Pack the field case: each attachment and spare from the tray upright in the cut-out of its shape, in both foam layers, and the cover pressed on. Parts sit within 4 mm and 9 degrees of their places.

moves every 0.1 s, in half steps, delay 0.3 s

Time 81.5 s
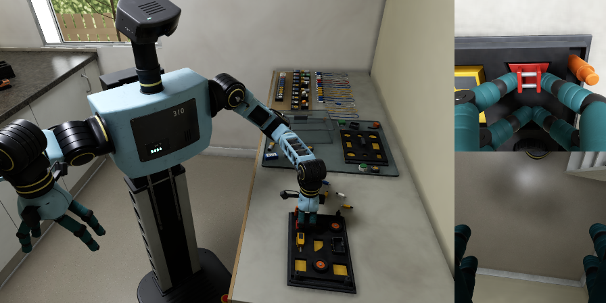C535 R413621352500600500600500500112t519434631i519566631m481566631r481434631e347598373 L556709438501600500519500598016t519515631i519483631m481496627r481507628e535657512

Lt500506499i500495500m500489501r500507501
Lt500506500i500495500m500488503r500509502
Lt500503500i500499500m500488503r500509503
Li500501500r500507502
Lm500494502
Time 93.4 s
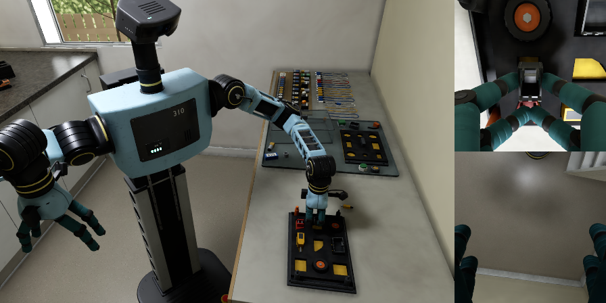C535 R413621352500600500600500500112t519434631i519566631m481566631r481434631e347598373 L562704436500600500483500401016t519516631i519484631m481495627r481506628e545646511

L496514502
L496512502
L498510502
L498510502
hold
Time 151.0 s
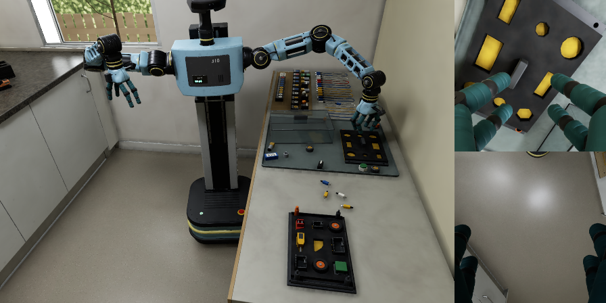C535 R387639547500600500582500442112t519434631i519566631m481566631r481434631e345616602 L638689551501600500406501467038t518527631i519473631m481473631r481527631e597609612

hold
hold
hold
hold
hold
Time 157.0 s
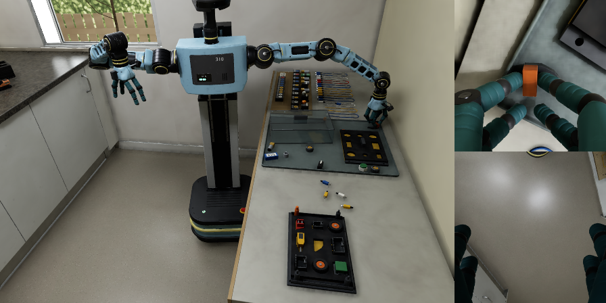C535 R391638550500600500582500442112t519434631i519566631m481566631r481434631e349616605 L672711600505600502406505466011t519513631i519486632m481488631r481512631e603622617

Li500519491m500512494r500488494
L498498502
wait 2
L498486502
L498472500
L498452500
L492440495
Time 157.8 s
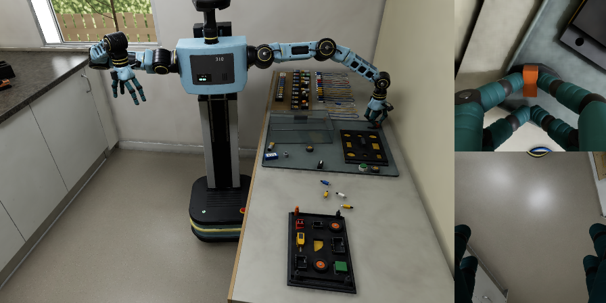C535 R391638550500600500582500442112t519434631i519566631m481566631r481434631e349616605 L672711600505600502406505466009t519512630i519488631m481494628r481506628e603622617

L479432479
L463434457
L442450434
L429468417
L424482407500500502500
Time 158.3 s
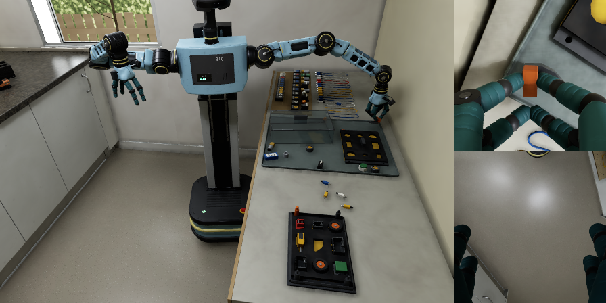C535 R391638550500600500582500442112t519434631i519566631m481566631r481434631e349616605 L671701598505600502406506466009t519512630i519488631m481494628r481506628e602615620

L426486403
L430488409
L433488417
L441490426
L448492434
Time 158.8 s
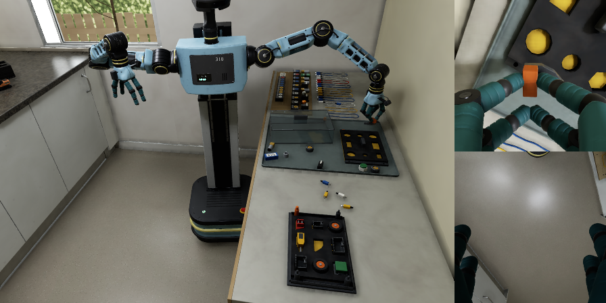C535 R391638550500600500582500442112t519434631i519566631m481566631r481434631e349616605 L657694581505600502406506466009t519512630i519488631m481494628r481506628e599605620

L457494447
L467494460
L476494472
L483494483
hold
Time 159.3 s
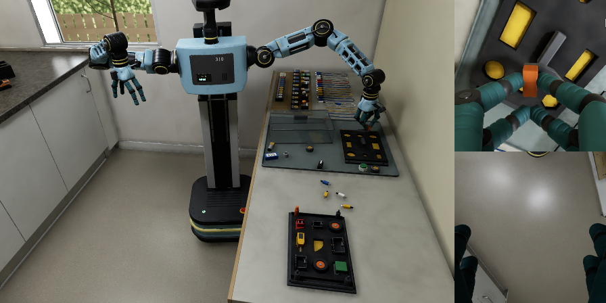C535 R391638550500600500582500442112t519434631i519566631m481566631r481434631e349616605 L645692564505600502406506466009t519512630i519488631m481494628r481506628e599604617

L496498498
hold
hold
hold
B502499501
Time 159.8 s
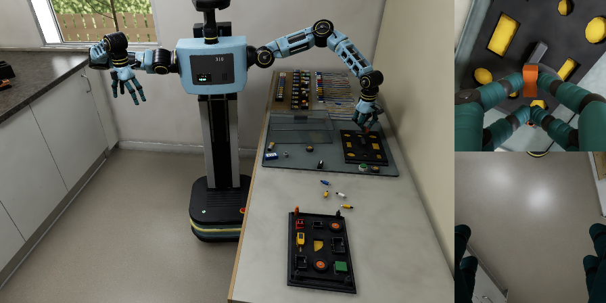C535 R391638550500600500582500442112t519434631i519566631m481566631r481434631e349616605 L642692560505600502406505466009t519512630i519488631m481494628r481506628e599604616

L498498502 B507497504
B515493508
B524489512
B532486516
B539483520
B546481524
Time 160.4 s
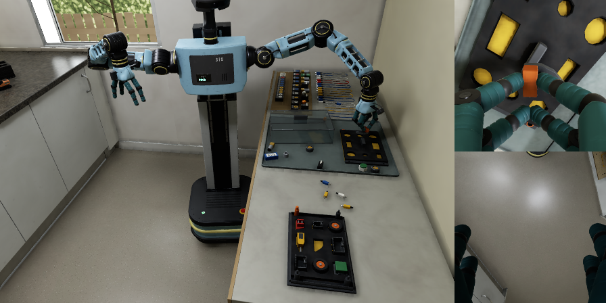C535 R391638547500600500582500443112t519434631i519566631m481566631r481434631e348616600 L642692560505600502406505465009t519512630i519488631m481494628r481506628e598604614

B552478527
B557476529
B560475531
B563474533
B565473534
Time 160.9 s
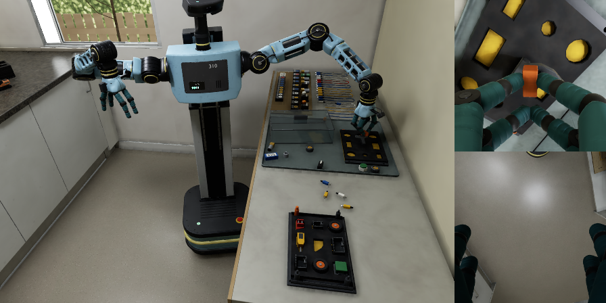C535 R389638523500600500586500449112t519434631i519566631m481566631r481434631e342616569 L638691552505600502409505459009t519512630i519488631m481494628r481506628e590604602

B566472534
B566473534
B564474533
B561475531
B557476529
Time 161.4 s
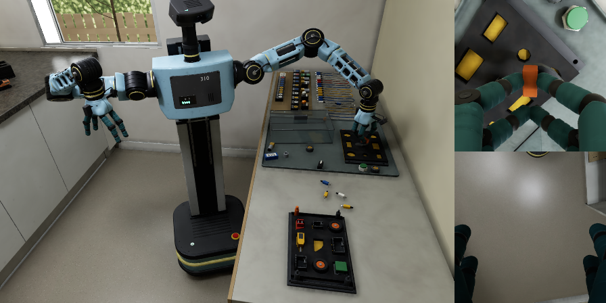C535 R389638476500600500592500460112t519434631i519566631m481566631r481434631e337616520 L633692537504600503415505448008t519512630i519488631m481494628r481506628e580604583

B552478527
B546480525
B540483521
B533486517
B525489513
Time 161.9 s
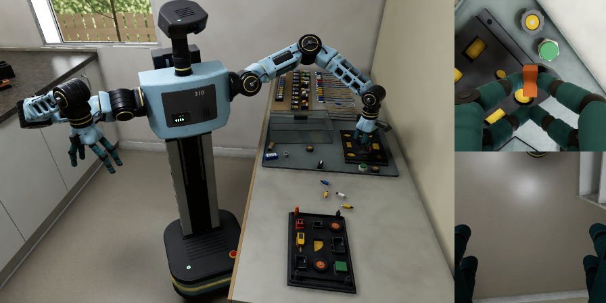C535 R395639435500600500596500471112t519434631i519566631m481566631r481434631e338616474 L630692523504600503421505438008t519512630i519488631m481494628r481506628e572604563

B516492509
B508496504
hold
hold
hold
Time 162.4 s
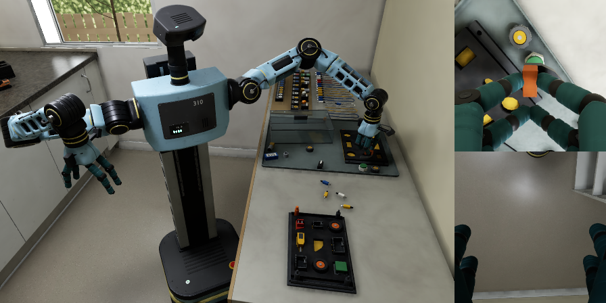C535 R400639416500600500597500476112t519434631i519566631m481566631r481434631e340616451 L630692517504600504425505434008t519512630i519488631m481494628r481506628e569604553

hold
hold
hold
hold
hold
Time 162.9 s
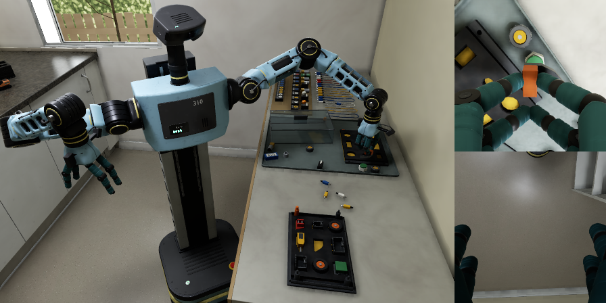C535 R400638415500600500597500476112t519434631i519566631m481566631r481434631e341616450 L629692517504600503425505434008t519512630i519488631m481494628r481506628e569604553

hold
hold
hold
Le499510508
Le501524518
Le500536526
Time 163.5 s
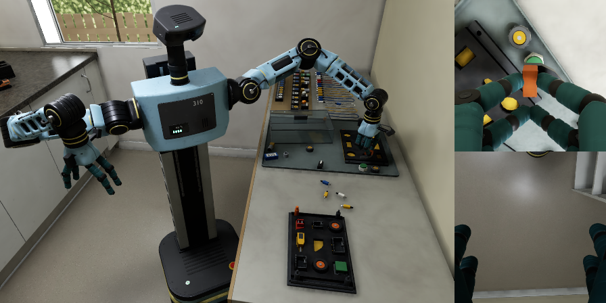C535 R400638415500600500597500476112t519434631i519566631m481566631r481434631e341616450 L629692517504600503425505434008t519512630i519488631m481494628r481506628e569604553

Le500540526
Le500540524
Le499538520
Le499538516
Le499538514
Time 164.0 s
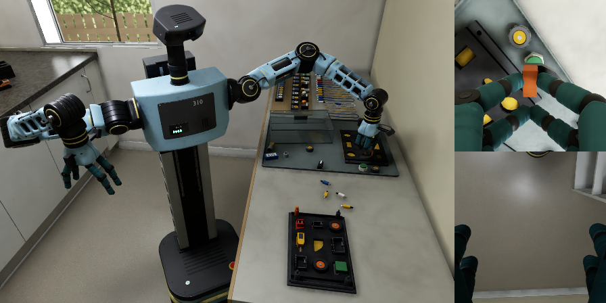C535 R400638415500600500597500476112t519434631i519566631m481566631r481434631e341616450 L629692517504600503425505434008t519512630i519488631m481494628r481506628e569609557

Le499534514
hold
hold
hold
Lt500489496i500520490
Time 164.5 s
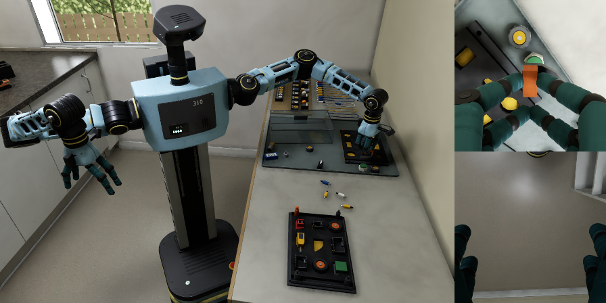C535 R400638415500600500597500476112t519434631i519566631m481566631r481434631e341616450 L629692517504600503425505434008t519512630i519488631m481494628r481506628e569617560

hold
hold
L491498491500498500500
L481498479500496500500
L468498462500492500500
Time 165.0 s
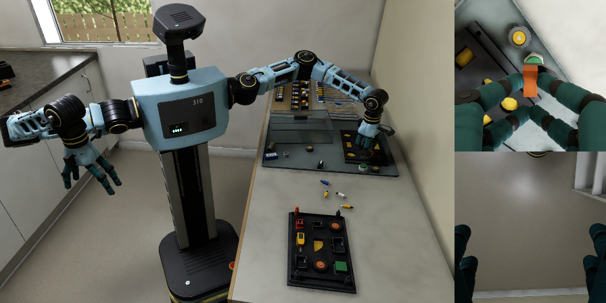C535 R400638415500600500597500476112t519434631i519566631m481566631r481434631e340615450 L629692517504600503425505434008t519512630i519488631m481494628r481506628e569618561

L459498449500490500500
L448500434500486500500
L439500422498484500500
L432498411498482500500
L428496407498480500500e516524471
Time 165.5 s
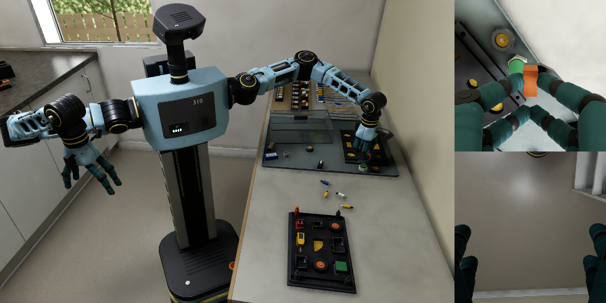C535 R400638415500600500597500476112t519434631i519566631m481566631r481434631e340615450 L624692510504600504429505430008t519512630i519488630m481494628r481506628e569618560

L426496403500480500500
L426496401500480502500
L426498401500480502500
L426498403498480500500
L426500403498480500500
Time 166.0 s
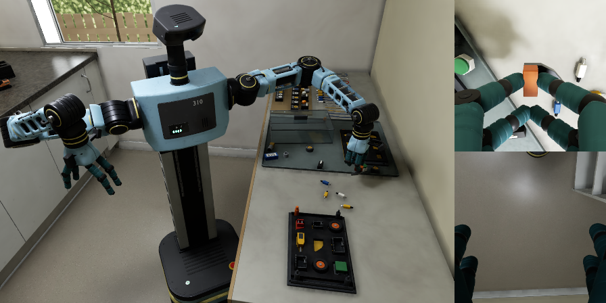C535 R400638415500600500597500476112t519434631i519566631m481566631r481434631e341616450 L611692492504600504438505422008t519512630i519488630m481494628r481506628e572622555

L426498403498480500500
L426500403500480500500
L426500403500480500500
L426496403500480500500
L426494401498480500500
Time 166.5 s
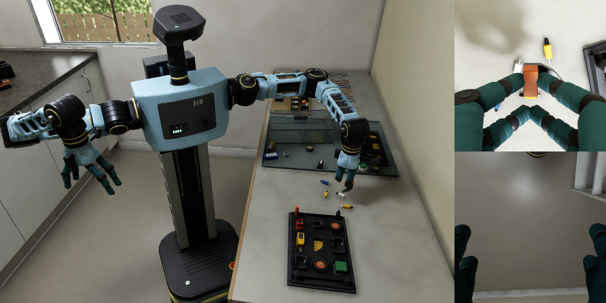C535 R400638415500600500597500476112t519434631i519566631m481566631r481434631e341616450 L594692468503600504452505412008t519512631i519488630m481494628r481506628e576629542

L428494401498480500500
L428498401498480500500
L428500403500480500500
L428500407500480500500
L430500411498482500500
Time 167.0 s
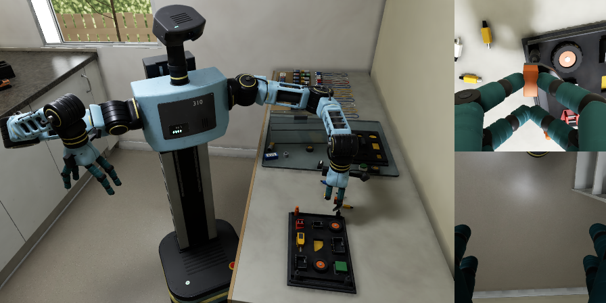C535 R400638415500600500597500476112t519434631i519566631m481566631r481434631e341616450 L578691445502600505466505406008t519512631i519488630m481494628r481506628e577637522

L435506418498484500500i500519491
L446522434498488500500
L461540453498490498500
L477548476
L490548493
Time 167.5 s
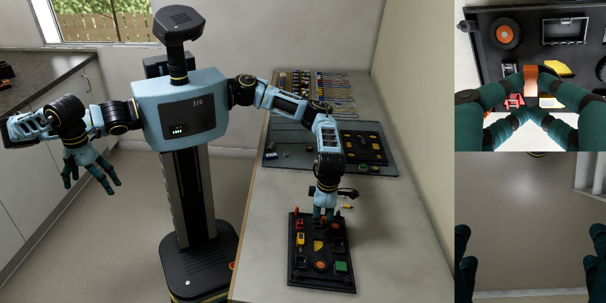C535 R400638415500600500597500476112t519434631i519566631m481566631r481434631e341616450 L564692427501600506479506402008t519512631i519488630m481494628r481506628e571641500

L498538502
L502526502
L502514502
hold
hold
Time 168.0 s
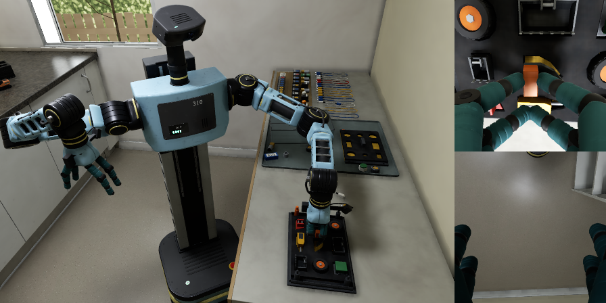C535 R400638415500600500597500476112t519434631i519566631m481566631r481434631e340616450 L559701420502600505483506402008t519512631i519488630m481494628r481506628e567645494

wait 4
L502498504
hold
hold
L500500502
hold
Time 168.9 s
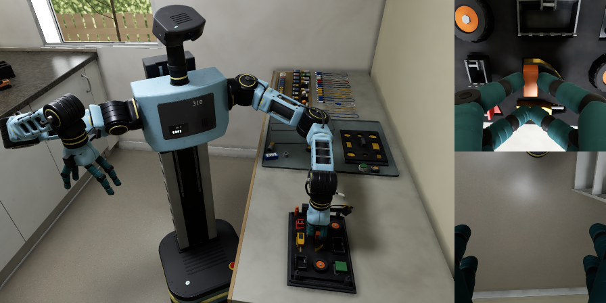C535 R400638415500600500597500476112t519434631i519566631m481566631r481434631e341616450 L559703420502600505483505402008t519512631i519488630m481494628r481506628e566646494

hold
L500502504
L500506504500502502500
L500510506500504502500
L500510506
L499510508500504500500
L500510506
